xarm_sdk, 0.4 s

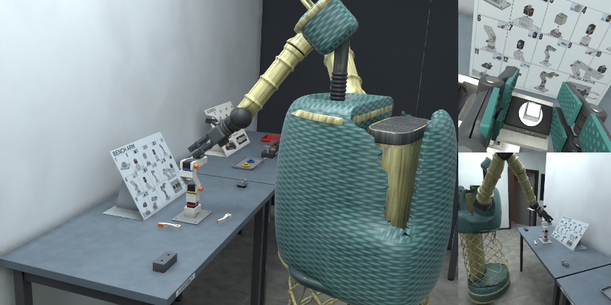R 725 -228 269, 75 20 -64, 26 -97 0, 45. Base. Camera -513 1289 764, 56 -79 -25, -81 -59 3
arm.set_servo_cartesian([724.9, -228.0, 269.4, 179.9, -50.5, 15.0])
arm.set_gripper_position(342)
base.move(0.0, 0.0, 0.0)

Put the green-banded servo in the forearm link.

arm.set_servo_cartesian([725.3, -228.1, 269.9, 179.9, -50.4, 15.0])
arm.set_gripper_position(457)
base.move(0.2, 0.0, 0.0)
